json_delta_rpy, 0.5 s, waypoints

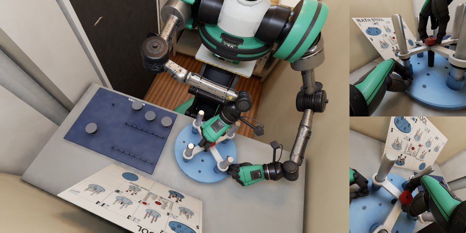R 441 84 132, -1 2 -100, 87 -50 -2, 35, tips 12 21 124, 26 70 125, 6 72 125, -10 42 56, -22 42 51. L 473 202 38, -13 -55 -83, -74 61 -29, 0, tips 16 -45 123, 23 -51 125, 6 -48 123, -10 -43 56, -22 -42 51. Base. Camera 715 36 804, -42 -17 -89, -43 90 2

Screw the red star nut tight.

{"right": {"position": {"x": 0.2, "y": -0.1, "z": -0.3}, "rotation": {"roll": -0.2, "pitch": 0.5, "yaw": -11.1}, "grip": 0.21, "thumb": {"thumb_x": 13.6, "thumb_y": 33.1, "thumb_z": -11.0}, "index": {"index_x": -4.0, "index_y": -16.0, "index_z": -5.0}, "middle": {"middle_x": -0.7, "middle_y": -15.3, "middle_z": -5.5}, "ring": {"ring_x": -0.1, "ring_y": 1.1, "ring_z": -0.6}, "little": {"little_x": 0.7, "little_y": -0.8, "little_z": 0.5}}, "left": {"position": {"x": -1.1, "y": 0.4, "z": -6.5}, "rotation": {"roll": 0.3, "pitch": 0.5, "yaw": 0.0}, "thumb": {"thumb_x": 1.6, "thumb_y": -15.5, "thumb_z": -7.1}, "index": {"index_x": -2.2, "index_y": 9.1, "index_z": -4.0}, "middle": {"middle_x": -0.9, "middle_y": 5.9, "middle_z": -2.2}, "ring": {"ring_x": -0.4, "ring_y": 0.5, "ring_z": 0.1}, "little": {"little_x": 0.5, "little_y": 0.1, "little_z": 0.3}}, "base": {"forward": 0.1, "left": 0.1, "turn_left": 0.0}}
